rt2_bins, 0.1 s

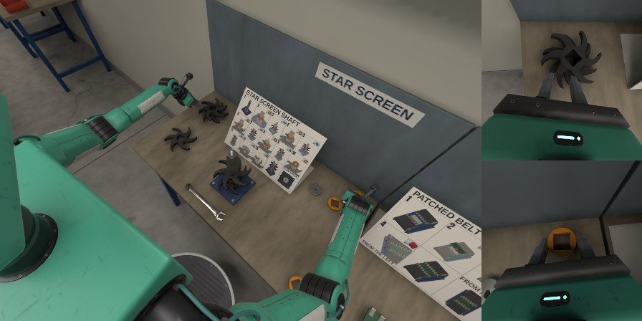R 801 -439 18, 70 -7 -71, -8 -100 1, 56. L 788 441 88, 54 -23 -81, -38 -93 1, 34. Base. Camera 147 -255 956, 46 30 -83, 57 -82 2

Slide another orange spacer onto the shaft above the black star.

0 126 133 138 128 128 133 163 128 128 128 128 128 128 176 128 128 128
